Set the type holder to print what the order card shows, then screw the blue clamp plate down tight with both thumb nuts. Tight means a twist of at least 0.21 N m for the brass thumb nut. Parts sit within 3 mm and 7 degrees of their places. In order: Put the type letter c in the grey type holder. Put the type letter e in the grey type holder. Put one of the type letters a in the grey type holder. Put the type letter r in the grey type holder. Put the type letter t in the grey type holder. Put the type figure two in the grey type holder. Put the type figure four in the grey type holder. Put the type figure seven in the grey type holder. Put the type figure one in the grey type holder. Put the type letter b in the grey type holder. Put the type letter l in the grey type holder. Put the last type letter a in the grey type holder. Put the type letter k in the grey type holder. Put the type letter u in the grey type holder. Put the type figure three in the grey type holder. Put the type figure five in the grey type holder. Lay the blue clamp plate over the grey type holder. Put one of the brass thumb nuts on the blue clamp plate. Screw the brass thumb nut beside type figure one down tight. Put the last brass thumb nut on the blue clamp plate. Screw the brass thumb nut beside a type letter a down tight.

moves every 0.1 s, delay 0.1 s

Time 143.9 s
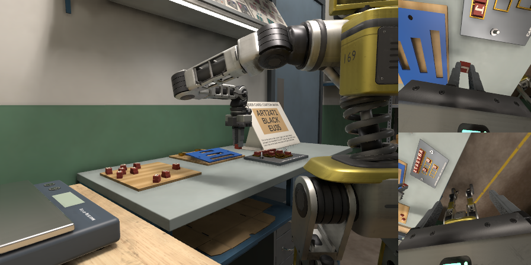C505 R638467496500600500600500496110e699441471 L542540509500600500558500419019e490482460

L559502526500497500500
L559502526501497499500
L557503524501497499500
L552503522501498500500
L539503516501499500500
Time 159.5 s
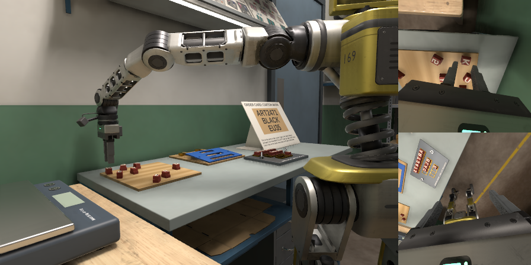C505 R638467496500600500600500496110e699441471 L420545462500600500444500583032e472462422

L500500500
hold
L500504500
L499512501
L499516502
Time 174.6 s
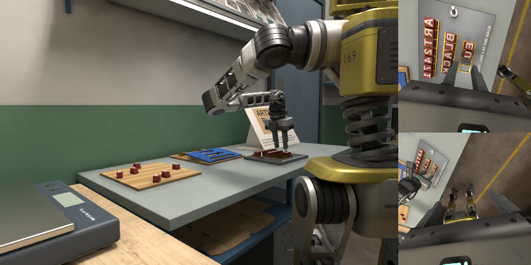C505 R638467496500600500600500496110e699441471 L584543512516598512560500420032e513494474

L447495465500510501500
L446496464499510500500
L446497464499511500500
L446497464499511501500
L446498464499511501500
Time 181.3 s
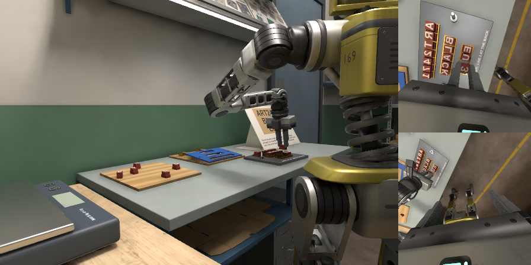C505 R638467496500600500600500496110e699441471 L588543514516598513564500424019e515496474

L500515500
L500512500
L500509500
L499506500
hold
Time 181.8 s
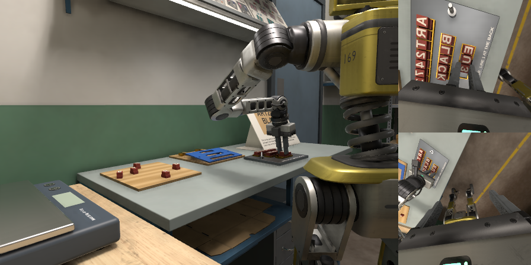C505 R638467495500600500600500496110e699441471 L588549514516598513564500423019e516499473

hold
hold
L501501500500500500515
L501501500500500500513
L500500500
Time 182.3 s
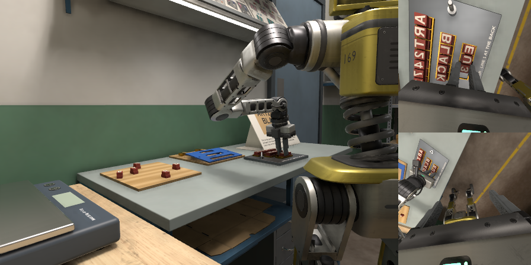C505 R638467496500600500600500496110e699441471 L588551514516598513564500423033e516499473

hold
L500498500
L500489501
L498481500500499500500
L490483496499495500500
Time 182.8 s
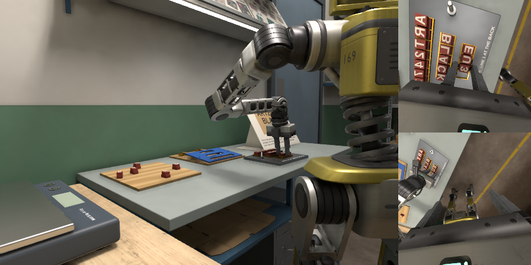C505 R638467496500600500600500496110e699441471 L588549514516598513564500423032e516498473

L479490490498489499500
L462494483496482498500
L448494478495476498500
L442495475494472498500
L440496474494470499500
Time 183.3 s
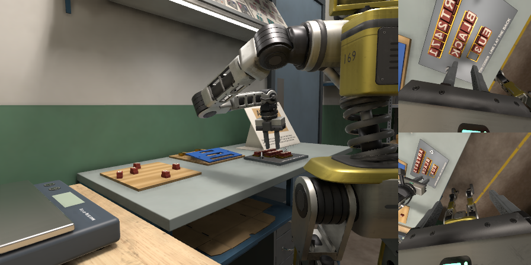C505 R638467496500600500600500496110e699441471 L572543508515598512582495443032e502495465

L439497473494470499500
L439498473494471499500
L439498473494471499500
L439498474495470499500
L439499474495470499500
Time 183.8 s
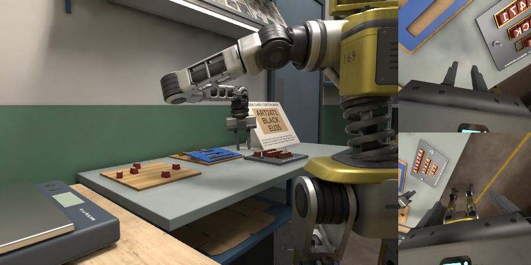C505 R638467496500600500600500496110e699441471 L539541493511599509599489496032e479482440

L439499473495471499500
L439500474495471500500
L439500474496470500500
L439500474496470500500e504459472
L439501473496470501500e506467476
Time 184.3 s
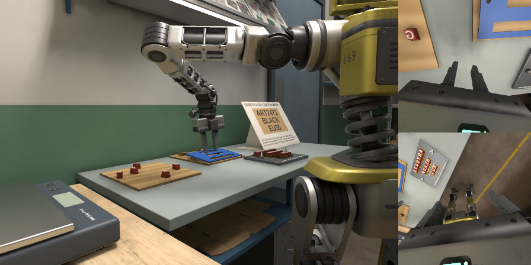C505 R638467496500600500600500496110e699441471 L505541479508599506585490551032e472454418

L439502473496470501500e506475480
L439502473496471501500
L439502474497471501500
L439504473497471501500
L439504473497470501500
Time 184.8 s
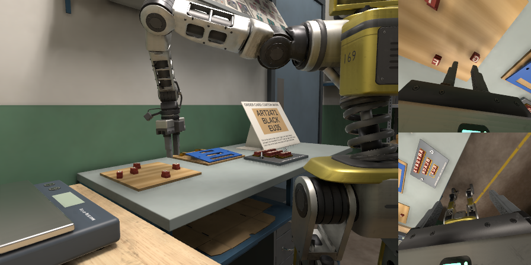C505 R638467496500600500600500496110e699441471 L472542465504600503544495590032e475441408

L440504474498470502500
L443505475498472502500
L448506477498475502500
L461506483498481502500
L475505489499488501500
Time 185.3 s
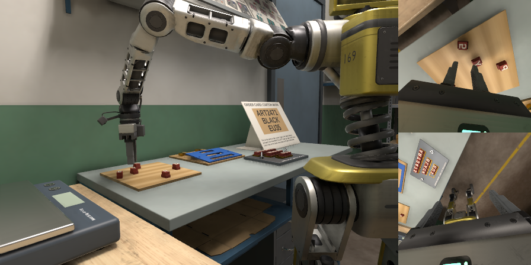C505 R638467496500600500600500496110e699441471 L440544452501600501491499600032e475443408

L488503494499494501500
hold
hold
L500500501
L500502501
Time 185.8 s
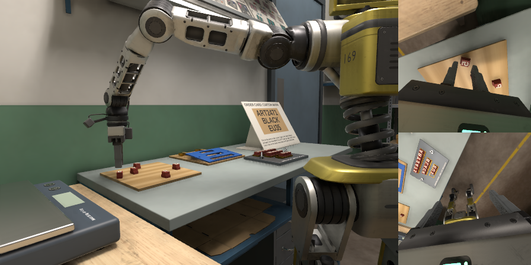C505 R638467496500600500600500496110e699441471 L433545448500600500479500598032e474446410

L500508501
L500513501500499500500
L500515501
L500514500
L500508500
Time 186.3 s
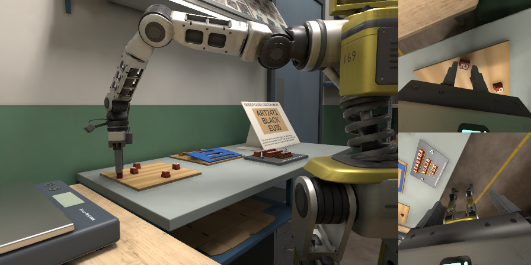C505 R638467496500600500600500496110e699441471 L433550449500600500478500598032e473449412

L500502500500500500478
L500500500
hold
hold
L500498500
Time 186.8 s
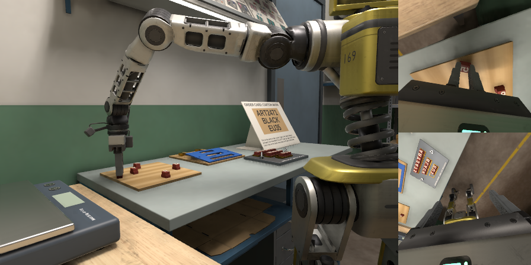C505 R638467496500600500600500496110e699441471 L433552449500600500479500598019e473450413

L500489500e501496493
L502479501500501500500
L510478504501505500500
L521482508500510500500
L536487515500518500500
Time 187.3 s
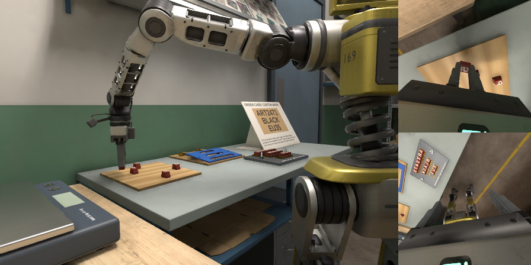C505 R638467496500600500600500496110e699441471 L436544450500600500484500599019e474446409

L550490521500526499500
L557494524500529499500
L559497525500530500500
L559498525500530500500
L559498525500530499500e496511506
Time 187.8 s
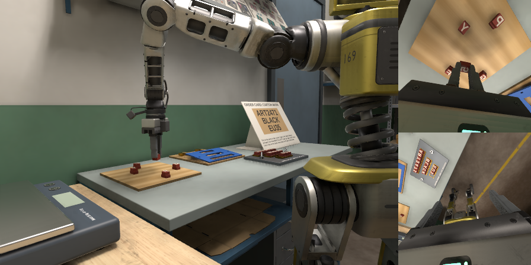C505 R638467496500600500600500496110e699441471 L464540462499600500534500594019e476439408

L559499524500529499500e494518509
L559499525500530499500
L560500525500530499500
L560500525500530500500
L559500525500530500500
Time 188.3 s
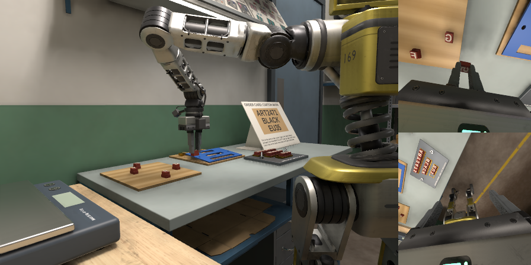C505 R638467496500600500600500496110e699441471 L497540475500600500579500561019e473449415

L559500525500530499500
L559500525500530499500
L559500525500529500500
L559501524500529500500
L559502524500530500500
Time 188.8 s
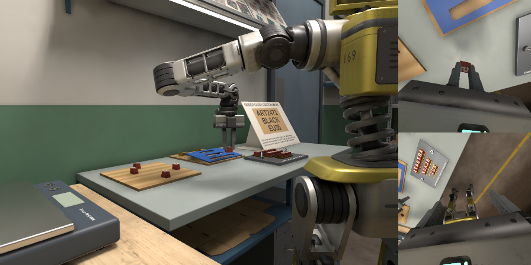C505 R638467496500600500600500496110e699441471 L530540488500600500600500508019e477479435

L560502524501530500500
L560501525501530500500
L560501525500530500500
L559502524500530499500
L557503523500529499500
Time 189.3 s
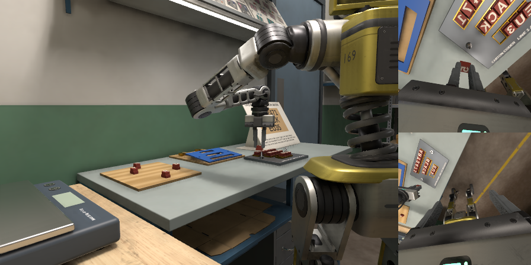C505 R638467496500600500600500496110e699441471 L562541502499600499588500453019e499496462

L552503521501526499500
L539503516501519499500
L524502510501512500500
L511501505500506500500
hold
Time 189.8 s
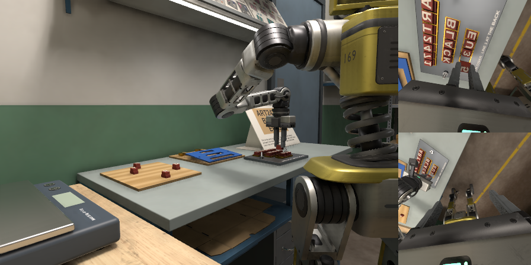C505 R638467496500600500600500496110e699441471 L584542510499600500565501424019e520497476

L500501500500500499500
hold
L500500500
L500501500
L500508500
L500515500500499500500
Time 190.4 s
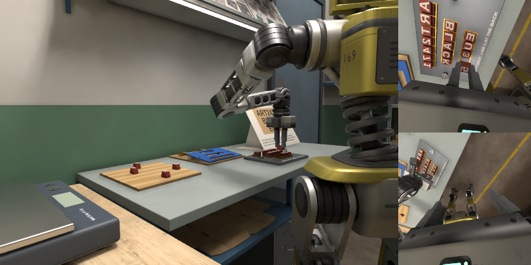C505 R638467496500600500600500496110e699441471 L584542510500600500564500423019e521497476

L500517501
L500515500
L500512500
L500509500
hold
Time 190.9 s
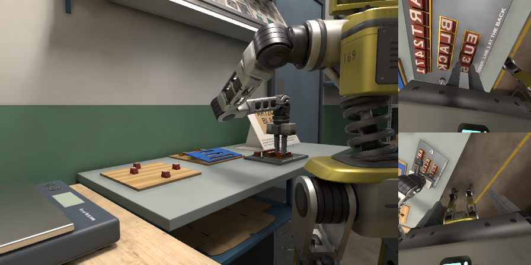C505 R638467496500600500600500496110e699441471 L584550510500600500565500424019e521500475

L500505500
hold
hold
L500495500
L500492499
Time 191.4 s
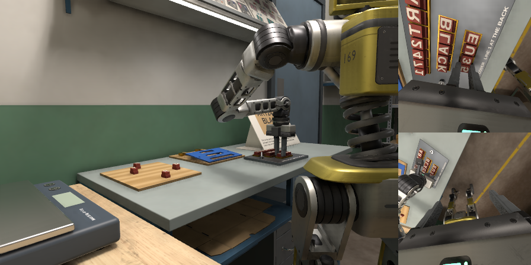C505 R638467496500600500600500496110e699441471 L584551510500600500565500424019e521500474

hold
L500500500
L500504501
L500506500
L500505500
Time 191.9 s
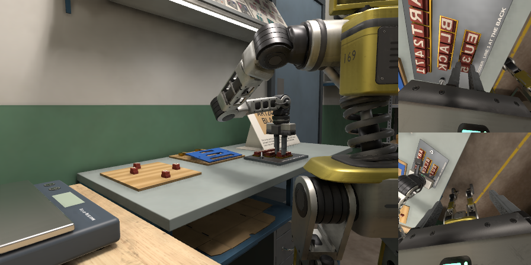C505 R638467496500600500600500496110e699441471 L584550510500600500565500424019e521500475

L500504500
hold
hold
L500502500500500500514
L500502500500500500513
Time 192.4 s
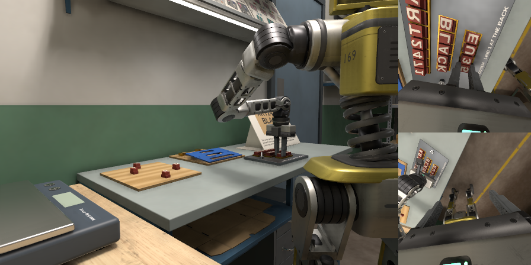C505 R638467496500600500600500496110e699441471 L584551510500600500565500424019e521500474

hold
hold
L500494499
L500484499
L494472499
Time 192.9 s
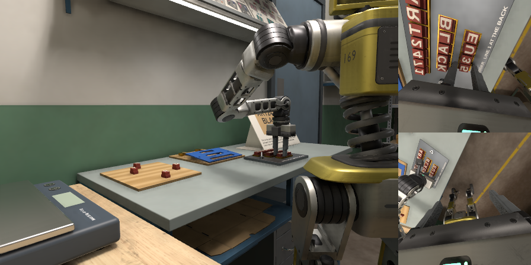C505 R638467496500600500600500496110e699441471 L584550510500600500565500424032e521500474

L484464497500498500500
L469465493500496500540
L453473488499494500540e456478486
L441483486499493500540e448476476
L437493484499492500518
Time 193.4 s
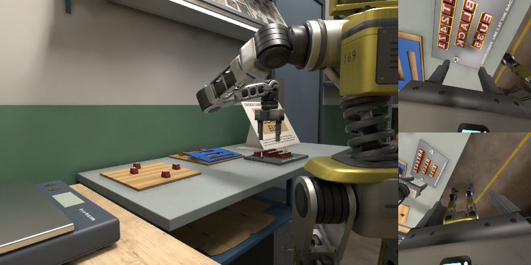C505 R638467496500600500600500496110e699441471 L567533506500600500570500429077e508492472

L436499483499492500500
L436501484500492500500
L437501485500492500500
L437500484499492500500
L436500484499492500500
